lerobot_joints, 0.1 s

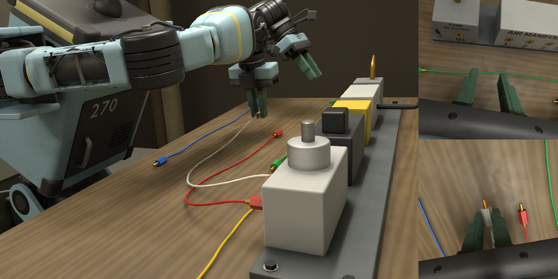R joints 121 0 -84 86 90 -87 3, 463 113 52, 2 17 -99, 99 -12 0, 14. L joints 116 64 -71 118 71 -80 46, 559 296 117, 57 -8 -82, -14 -99 0, 31. Torso joints 363. Base. Camera 804 -784 263, -46 84 -27, 89 45 -9
{"right_j1.pos": 121.3, "right_j2.pos": 0.3, "right_j3.pos": -83.7, "right_j4.pos": 85.7, "right_j5.pos": 90.1, "right_j6.pos": -86.5, "right_j7.pos": 2.6, "right_grip.pos": 13, "left_j1.pos": 116.1, "left_j2.pos": 63.8, "left_j3.pos": -71.4, "left_j4.pos": 118.0, "left_j5.pos": 70.6, "left_j6.pos": -79.5, "left_j7.pos": 45.8, "left_grip.pos": 28, "t1.pos": 362.6, "forward.pos": 0.0, "left.pos": 0.0, "turn_left.pos": 0.0}

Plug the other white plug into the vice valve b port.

{"right_j1.pos": 122.1, "right_j2.pos": 2.5, "right_j3.pos": -84.1, "right_j4.pos": 84.1, "right_j5.pos": 90.2, "right_j6.pos": -86.4, "right_j7.pos": 6.3, "right_grip.pos": 0, "left_j1.pos": 115.8, "left_j2.pos": 63.8, "left_j3.pos": -71.6, "left_j4.pos": 118.1, "left_j5.pos": 70.3, "left_j6.pos": -79.3, "left_j7.pos": 45.9, "left_grip.pos": 28, "t1.pos": 364.7, "forward.pos": 0.2, "left.pos": 0.0, "turn_left.pos": 0.0}
